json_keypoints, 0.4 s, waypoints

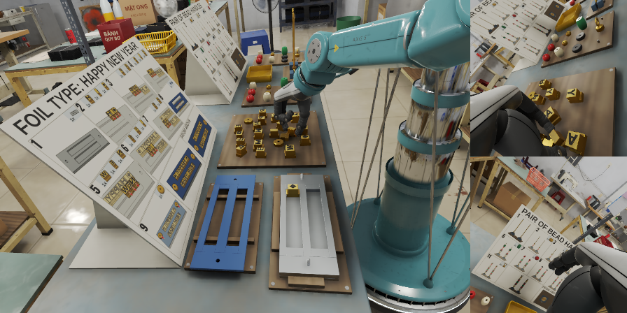R 464 -89 320, 0 0 -100, 100 0 0, 96, tips 15 -12 123, 21 106 124, 4 106 125. L 323 216 22, 0 0 -100, -89 45 0, 12, tips 15 -28 124, 15 -66 125, 6 -43 74. Base. Camera 170 821 379, 38 -73 -56, -92 -38 -13
{"right": {"points": [463.9, -89.2, 439.8, 405.9, -89.2, 319.9, 521.9, -89.1, 319.8], "thumb": [15.0, -11.9, 123.1], "index": [21.2, 105.6, 124.3], "middle": [4.0, 106.2, 125.3]}, "left": {"points": [322.3, 216.3, 142.4, 308.3, 223.5, 22.4, 336.8, 209.1, 22.4], "thumb": [14.9, -27.6, 124.4], "index": [15.2, -65.9, 125.2], "middle": [5.8, -43.3, 74.1]}, "base": [0.0, 0.0, 0.000]}

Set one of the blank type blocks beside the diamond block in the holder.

{"left": {"points": [322.5, 215.8, 142.4, 311.4, 220.4, 22.4, 334.1, 211.4, 22.4], "thumb": [15.4, -32.6, 123.9], "index": [15.7, -62.9, 124.7], "middle": [5.8, -43.2, 73.1]}, "base": [-0.2, -0.1, 0.000]}
